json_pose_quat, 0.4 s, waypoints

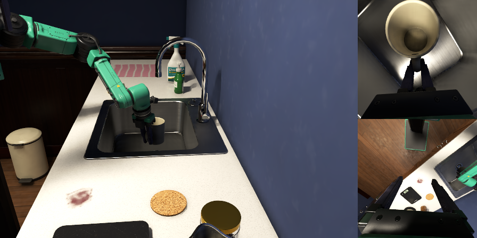R 327 52 1351, 0 0 -100, 0 100 0, 80. L 404 500 868, -6 23 -97, 97 23 -1, 14. Camera 1134 -214 1460, -56 70 -44, 78 63 2
{"right": {"position": [0.327, 0.052, 1.351], "rotation": [0.001, 0.000, -1.000, 0.000], "gripper": 0.080}, "left": {"position": [0.404, 0.500, 0.868], "rotation": [0.095, -0.615, -0.780, -0.070], "gripper": 0.014}}

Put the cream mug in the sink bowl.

{"right": {"position": [0.327, 0.051, 1.351]}, "left": {"position": [0.386, 0.526, 0.796], "rotation": [0.090, -0.684, -0.720, -0.081], "gripper": 0.000}}
